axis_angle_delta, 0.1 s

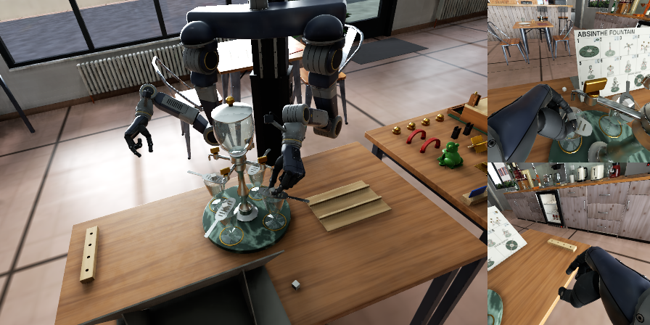R 317 -397 179, 46 54 -71, 77 -64 1, 16, tips 15 25 124, 15 69 126, 6 43 74, -10 40 66, -22 39 59. L 417 107 161, 36 -48 -80, -81 -59 -1, 3, tips 16 -35 124, 16 -62 125, 7 -45 64, -10 -42 57, -22 -41 52. Base. Camera 1052 255 765, -75 -27 -61, -27 96 -10

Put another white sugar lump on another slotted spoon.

right position: 0.0 0.0 0.0; gripper: 1.5; thumb: 0.0 -0.1 0.0; index: 0.0 0.0 0.0; middle: 0.0 0.0 0.0; ring: 0.0 0.0 0.0; little: 0.0 0.0 0.0
left position: 0.0 0.0 -0.1; gripper: 0.0; thumb: 0.1 -0.6 -0.1; index: 0.1 0.6 -0.2; middle: 0.0 0.0 0.0; ring: 0.0 0.1 0.0; little: 0.0 0.0 0.0
base: 0.0 0.0 0.0
